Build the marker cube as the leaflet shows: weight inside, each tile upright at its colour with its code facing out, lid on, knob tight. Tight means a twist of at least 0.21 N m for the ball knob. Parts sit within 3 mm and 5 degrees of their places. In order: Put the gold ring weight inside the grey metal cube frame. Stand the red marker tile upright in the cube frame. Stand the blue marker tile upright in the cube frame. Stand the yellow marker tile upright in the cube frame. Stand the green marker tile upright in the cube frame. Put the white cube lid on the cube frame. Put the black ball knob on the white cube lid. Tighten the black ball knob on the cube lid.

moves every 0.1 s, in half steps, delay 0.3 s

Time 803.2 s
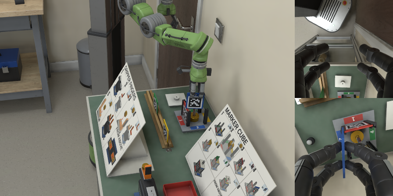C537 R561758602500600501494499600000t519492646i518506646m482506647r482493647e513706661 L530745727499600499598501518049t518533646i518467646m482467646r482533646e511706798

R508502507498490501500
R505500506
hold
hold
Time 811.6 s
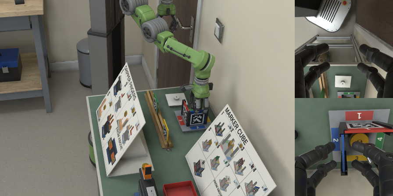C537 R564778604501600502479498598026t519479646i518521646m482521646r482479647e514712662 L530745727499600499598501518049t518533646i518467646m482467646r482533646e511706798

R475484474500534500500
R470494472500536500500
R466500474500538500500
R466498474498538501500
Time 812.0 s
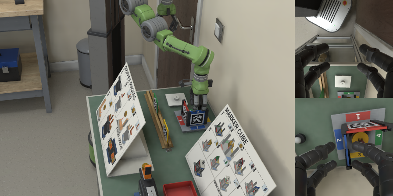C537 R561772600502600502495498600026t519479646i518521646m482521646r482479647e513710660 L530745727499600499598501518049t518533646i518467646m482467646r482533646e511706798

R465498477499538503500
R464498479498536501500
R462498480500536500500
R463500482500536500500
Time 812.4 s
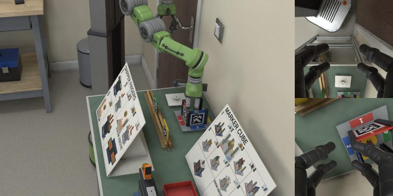C537 R555772594502600501522499597026t519479646i518521646m482521646r482479647e510711657 L530745726499600499598501518049t518533646i518467646m482467646r482533646e511706798

R463500482500538500500
R463500482498538501500
R463500482498536501500
R463500482500536500500
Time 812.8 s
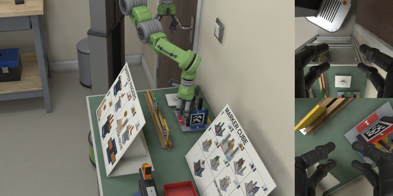C537 R547772590502600501548499588026t519479646i518521646m482521646r482479647e507712656 L530745727499600499598501518049t518533646i518467646m482467646r482533646e511706798

R461502483500536500500
R459502484501536502500
R462504485499536503500
R465504487498538501500
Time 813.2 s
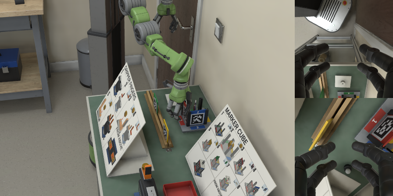C537 R539772585502600500570499571026t519479646i518521646m482521646r482479647e504712654 L530745727499600499598501518049t518533646i518467646m482467646r482533646e511706798

R472508493500538500500
R476512496500536500500
R482510495498536501500e495498498
R486510498498534501500
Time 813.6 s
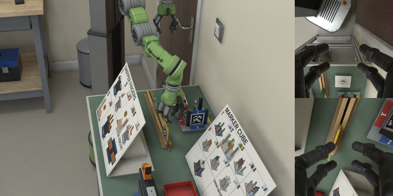C537 R532774582501600500587499550026t519479646i518521646m482521646r482479647e501713653 L530745726499600499598501518049t518533646i518467646m482467646r482533646e511706798

R489506501500526500500
R492504502500518500500
hold
hold
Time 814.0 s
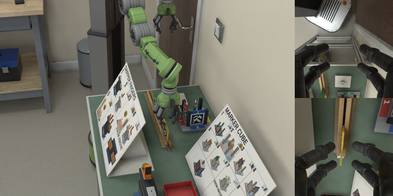C537 R528777580500600499596500526026t519479646i518521646m482521646r482479647e500713653 L530745726499600499598501518049t518533646i518467646m482467646r482533646e511705798

R499498503500500500500
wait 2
R499500503
R498506501
R498510501
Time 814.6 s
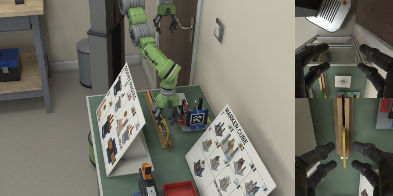C537 R528777580500600499598500521026t519479646i518521646m482521646r482479647e500713653 L530745727499600499598501518049t518533646i518467646m482467646r482533646e511705798

R499512503
R499512503
R499514503
R499516503
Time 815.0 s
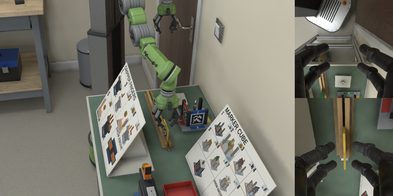C537 R528779580500600500598500521026t519479646i518521646m482521646r482479647e500714652 L530745726499600499598501518049t518533646i518467646m482467646r482533646e511705798

R499514503
R499512503
R499508503
hold
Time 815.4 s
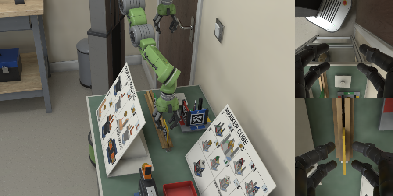C537 R528783580500600499598500521026t519479646i518521646m482521646r482479647e500714652 L530745727499600499598501518049t518533646i518467646m482467646r482533646e511705798

hold
R499498503
hold
Rt500502500i500498500m500498500r500503500
Rt500504500i500496500m500495500r500505500
Rt500504500r500505500
Rt500504500i500496500m500495500r500505500
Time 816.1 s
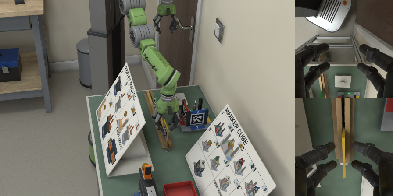C537 R528784580500600499598500521026t519479646i518521646m482521646r482479647e500715652 L530745727499600499598501518049t518533646i518467646m482467646r482533646e511705798

Rt500504500i500496500m500495500r500505500
Rt500504500i500496500m500495500r500505500
Rt500504500i500496500m500495500r500505500
Rt500504500i500496500m500495500r500505500
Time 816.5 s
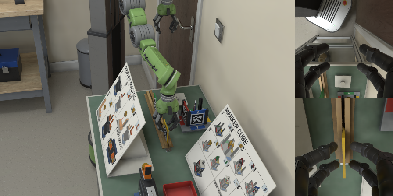C537 R528784580500600499598500521017t519484646i518517646m482516647r482485647e500715652 L530745726499600499598501518049t518533646i518467646m482467646r482533646e511705798

Rt500504500i500496500m500495500r500505500
Rt500504500i500496500m500495500r500505500
Rt500504500i500496500m500499500r500501500
Rt500504500i500496500
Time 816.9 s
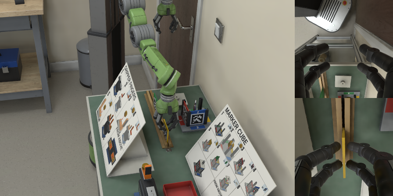C537 R528784580500600499598500521007t519489646i518512646m482510647r482491647e500715652 L530745727499600499598501518049t518533646i518467646m482467646r482533646e511705798

Rt500503499i500495498m500493497r500507497
Rt500511494i500483491m500480490r500520490
Rt500518489i500473483m500470482r500530482
Rt500521488i500470482m500468480r500532480
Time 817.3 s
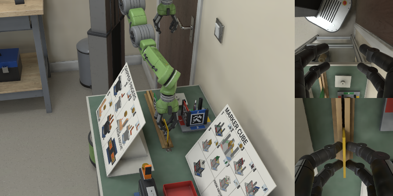C537 R528784580500600499598500521001t519492647i518509647m482509647r482492647e500715652 L530745727499600499598501518049t518533646i518467646m482467646r482533646e511705798

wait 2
R499494503t500519489
R499490503
R499486503
R499484503
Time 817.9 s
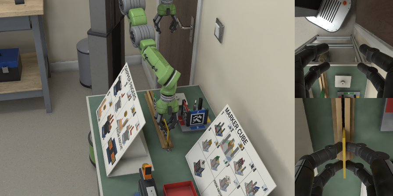C537 R528784580500600499598500521000t519494646i518508645m482507646r482494646e500715652 L530745726499600499598501518049t518533646i518467646m482467646r482533646e511705798

R499482503
R499476503
R498470501500496500500
R500466500500488500500
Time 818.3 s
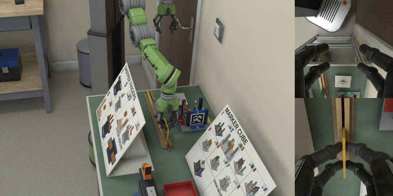C537 R528782580500600499598500521000t519494646i518508645m482507646r482494646e500714653 L530745726499600499598501518049t518533646i518467646m482467646r482533646e511705798

R505466502500476500500
R510466507500466500500
R515468508500460500500
R518468511500460500500
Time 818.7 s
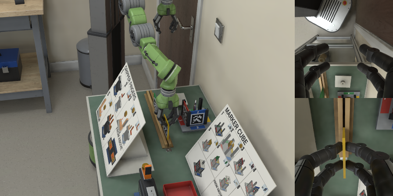C537 R528776580501600499596500527000t519494646i518508645m482507646r482494646e500713652 L530745727499600499598501518049t518533646i518467646m482467646r482533646e511705798

R521468512501460502500
R521468512500460500500
R523468511500460500500
R523468511500460500500
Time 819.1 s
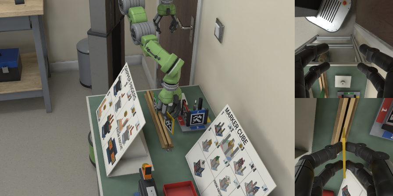C537 R532769581501600499585500553000t519494646i518508645m482507646r482494646e502711653 L530745726499600499598501518049t518533646i518467646m482467646r482533646e511705798

R523468511500460500500
R522470514500460500500
R524472513500460500500
R526474514500462500500
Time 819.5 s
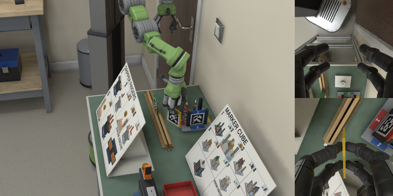C537 R537763584501600499565500576000t519494646i518508645m482507646r482494646e504708654 L530745726499600499598501518049t518533646i518467646m482467646r482533646e511705798

R526476514502460499500
R528478518502460499500
R530482517500460500500
R532488521500460500500
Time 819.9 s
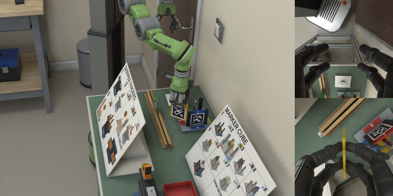C537 R542758586501600499541500591000t519494646i518508645m482507646r482494646e507705654 L530745727499600499598501518049t518533646i518467646m482467646r482533646e511705798

R533488520500460500500
R533488520500462500500
R533490518500462500500
R533490518500460500500
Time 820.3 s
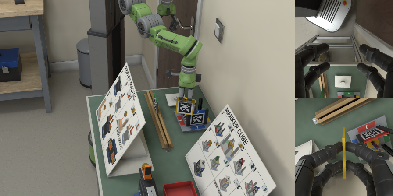C537 R549755589501600500512500599000t519494646i518508645m482507646r482494646e510703655 L530745726499600499598501518049t518533646i518467646m482467646r482533646e511705798

R532490521499460498500
R532490522499460498500
R529494524500460500500
R529492524500460500500
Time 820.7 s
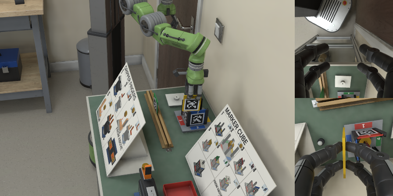C537 R556753593500600500483500599000t519494646i518508645m482507646r482494646e513701656 L530745726499600499598501518049t518533646i518467646m482467646r482533646e511705798

R527492525500460500500
R526494528500460500500
R525498530499460498500
R523500531499460498500
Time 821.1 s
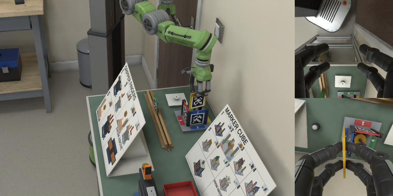C537 R563752598500600500455500589000t519494646i518508645m482507646r482494646e516699658 L530745727499600499598501518049t518533646i518467646m482467646r482533646e511705798

R521504532500462500500
R520506533500462500500
R518510534500460500500
R514512535500460500500
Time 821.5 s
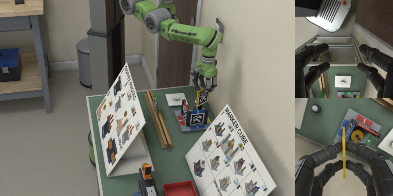C537 R568752603500600500431500572000t519494646i518508645m482507646r482494646e517699661 L530745727499600499598501518049t518533646i518467646m482467646r482533646e511705798

R510512535500460500500
R504510531500460500500
R500512529502460499500
R497512521502460499500t500520488m500469481
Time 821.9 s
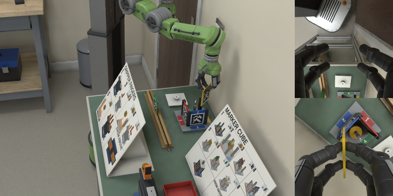C537 R572755610500600500413500549000t519494646i518508645m482507646r482494646e518701665 L530745726499600499598501518049t518533646i518467646m482467646r482533646e511705798

R496510515500460500500
R495508513500462500500
R496504511500466500500
R497504508500472500500
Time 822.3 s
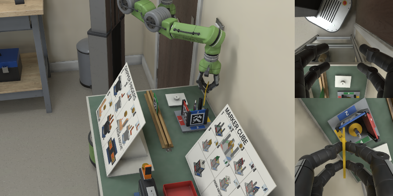C537 R572758615500600501402500521000t519494646i518508645m482507646r482494646e516702667 L530745727499600499598501518049t518533646i518467646m482467646r482533646e511705798

R498500505500484500500
hold
hold
R498498501
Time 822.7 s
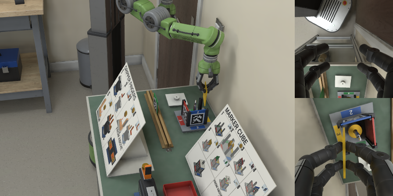C537 R572759616500600501400500498000t519494645i518508645m482507646r482494646e516702668 L530745727499600499598501518049t518533646i518467646m482467646r482533646e511705798

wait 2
R498498501499496498500
R498500501499490498500
R498502501500488500500e500492500
R498504501500486500500
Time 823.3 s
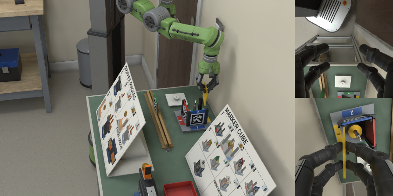C537 R572759616500600501400500496000t519494645i518508645m482507646r482494646e516702668 L530745727499600499598501518049t518533646i518467646m482467646r482533646e511705798

R500504500500486500500
R498506501500486500500
R500502500499486498500
R498502501499488498500
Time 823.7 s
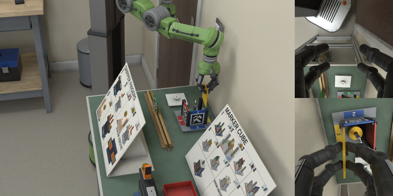C537 R572760616500600501401500486000t519494645i518508645m482507646r482494646e516701668 L530745727499600499598501518049t518533646i518467646m482467646r482533646e511705798

hold
R497498503500498500500
R499498503
hold
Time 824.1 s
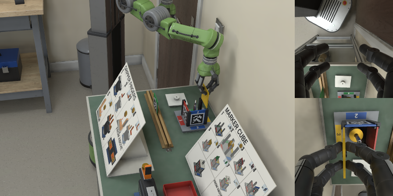C537 R572761615500600501402501479000t519494645i518508645m482507646r482494646e515701668 L530745727499600499598501518049t518533646i518467646m482467646r482533646e511705798

hold
R499498503
R500500504
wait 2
R499498503
hold
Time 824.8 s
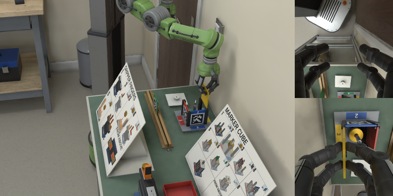C537 R572761616500600501402500478000t519494645i518508645m482507646r482494646e516701668 L530745727499600499598501518049t518533646i518467646m482467646r482533646e511705798

hold
R499500503
hold
R499502503
R499504503
R499506503
R499506503
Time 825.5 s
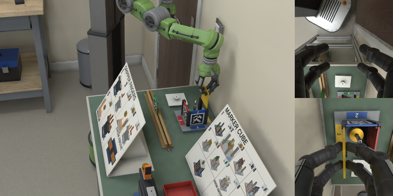C537 R572762616500600501402500478000t519494645i518508645m482507646r482494646e516701668 L530745727499600499598501518049t518533646i518467646m482467646r482533646e511705798

R499506503
R499504503
R499506503
R498506501
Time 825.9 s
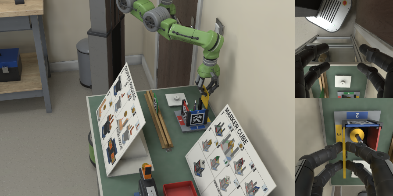C537 R572764616500600501402500478000t519494645i518508645m482507646r482494646e516702668 L530745727499600499598501518049t518533646i518467646m482467646r482533646e511705798

R498508501
R499508503
R499510503
R499508503
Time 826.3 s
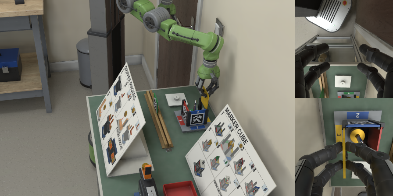C537 R572765616500600501402500478000t519494645i518508645m482507646r482494646e516703668 L530745727499600499598501518049t518533646i518467646m482467646r482533646e511705798

R499504503
hold
hold
R498500501
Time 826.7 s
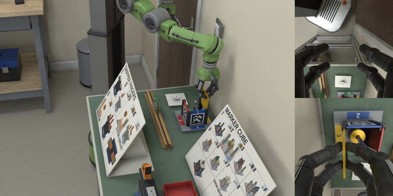C537 R572767616500600501402500478000t519494645i518508645m482507646r482494646e516703668 L530745727499600499598501518049t518533646i518467646m482467646r482533646e511705798

R498504501
R498508501
R499510503
R499512503
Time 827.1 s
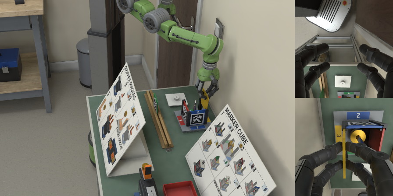C537 R572768616500600501402500478000t519494645i518508645m482507646r482494646e516704668 L530745727499600499598501518049t518533646i518467646m482467646r482533646e511705798

R499516503
R498520501
R499520503
R499522503
